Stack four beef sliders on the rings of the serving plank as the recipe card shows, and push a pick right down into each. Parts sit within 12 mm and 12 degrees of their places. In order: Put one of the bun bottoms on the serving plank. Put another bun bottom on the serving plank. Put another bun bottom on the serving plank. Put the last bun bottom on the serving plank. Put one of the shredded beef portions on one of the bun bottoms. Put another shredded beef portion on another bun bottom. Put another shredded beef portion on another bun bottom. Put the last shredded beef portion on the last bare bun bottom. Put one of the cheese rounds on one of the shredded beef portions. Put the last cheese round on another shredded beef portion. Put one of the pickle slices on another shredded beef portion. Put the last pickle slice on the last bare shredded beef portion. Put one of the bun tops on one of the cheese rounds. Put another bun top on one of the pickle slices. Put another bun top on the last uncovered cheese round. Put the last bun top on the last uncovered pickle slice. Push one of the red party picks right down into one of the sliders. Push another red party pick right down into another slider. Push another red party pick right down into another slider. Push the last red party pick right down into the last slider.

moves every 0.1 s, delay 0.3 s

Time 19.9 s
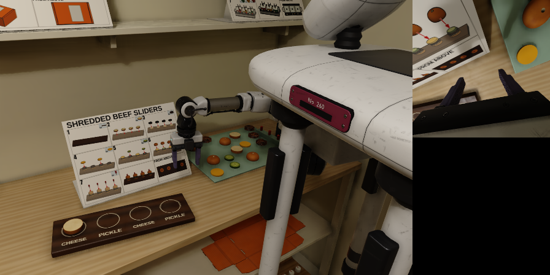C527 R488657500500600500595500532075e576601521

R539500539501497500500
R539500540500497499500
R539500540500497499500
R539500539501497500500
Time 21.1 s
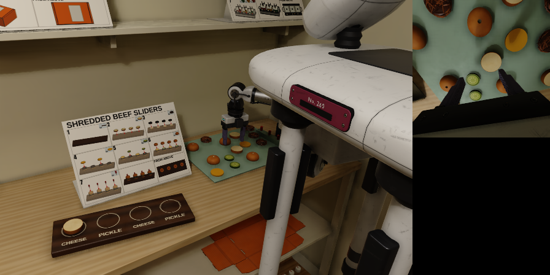C527 R537659552500600499591501542075e616605509

R500500500
hold
hold
hold
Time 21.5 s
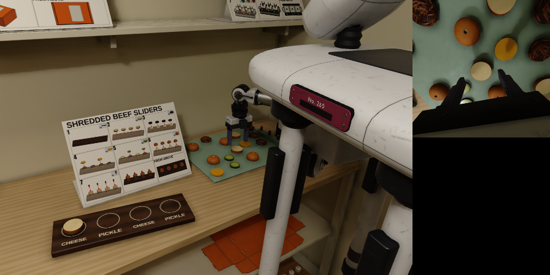C527 R541662556500600500591500542072e617606508

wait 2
R500507499
R500514499
R500517499
R500517499
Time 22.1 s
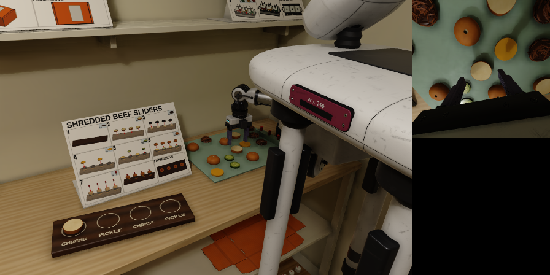C527 R541662556500600500591500542072e617606508

R500513500
R500510500
R500506500
R500504500
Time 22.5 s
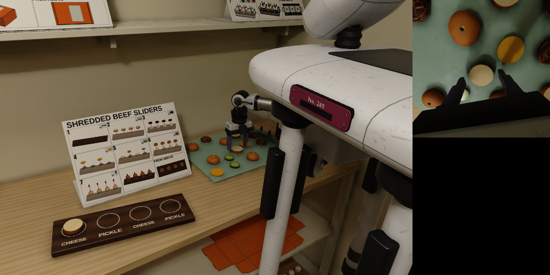C527 R541669556500600499591500542072e617609508

hold
hold
R500500500501500500479
hold
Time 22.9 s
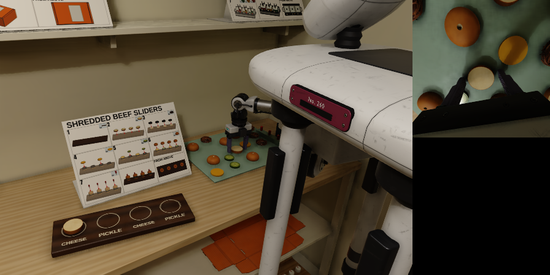C527 R541672556500600499591500542072e617611508

R500500500500500500500
hold
hold
hold
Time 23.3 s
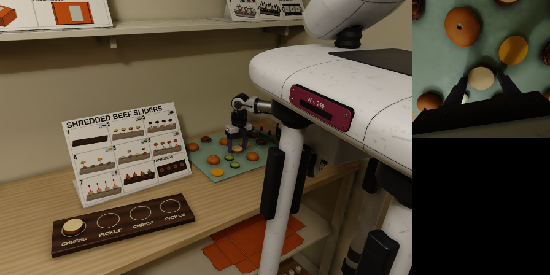C527 R541672556500600500591500542060e617611508

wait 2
R500493500
R499485500
R496478497
R492475492
R487476487
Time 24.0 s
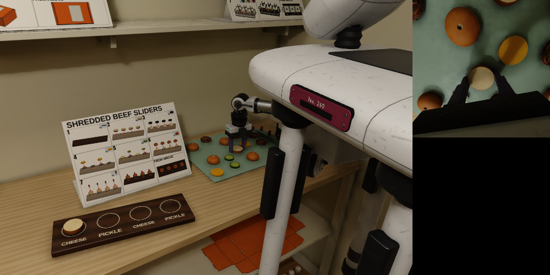C527 R541671556500600500591500542054e617610508

R481480482
R475484476
R471489471
R467493467e484498509
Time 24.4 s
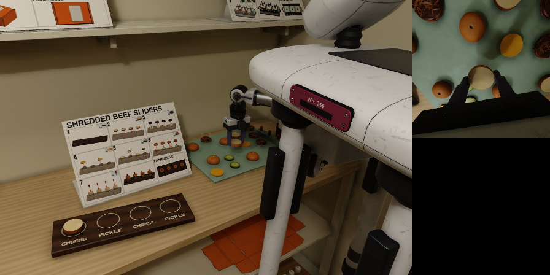C527 R537661553500600500591500542054e616605508

R463496463e480501511
R461498461
R461499461
R461500461
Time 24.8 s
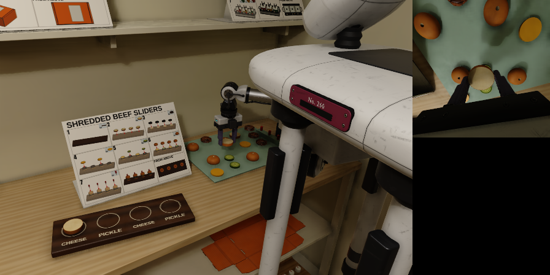C527 R525655540501600500591499542054e611602511

R461501461
R461501461
R461500461
R460500461
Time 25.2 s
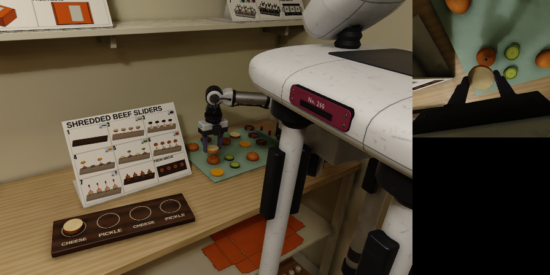C527 R509655522501600501591499542054e599601516

R460500461499500501500
R461499461
R461499462
R461500462
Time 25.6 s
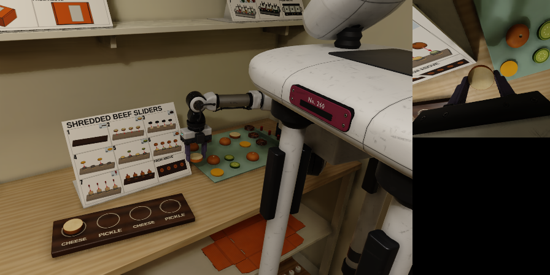C527 R492655505501600501591499542054e581599521

R461500461
R461500461
R461500461e449504489
R461500461e451502486
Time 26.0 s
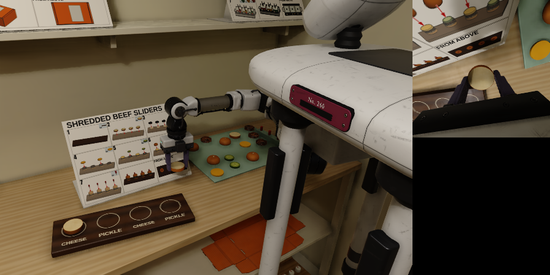C527 R475655487500600500591500542054e559598521

R461500461e451499482
R462500461
R461500461
R461501461499500500500
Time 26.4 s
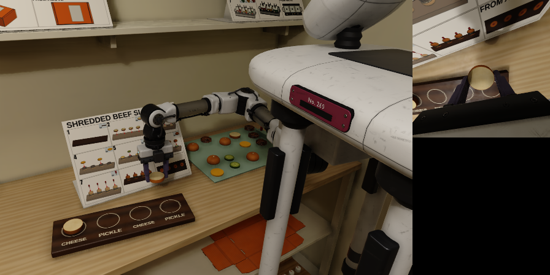C527 R459655470500600500591500542054e537598515

R462502461
R463505463
R466507466
R475510475
